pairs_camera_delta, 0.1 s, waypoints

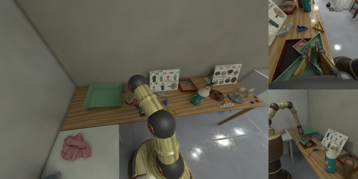R 172 201 1020, 80 33 50, 11 75 -66, 14. Base. Camera 1779, 0 -66 -75

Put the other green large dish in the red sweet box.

position x=+0 y=+4 z=+5 rotation rx=+0.1 ry=-0.7 rz=-0.7 grip=-14 | base forward=+0 left=+0 turn_left=+0.0
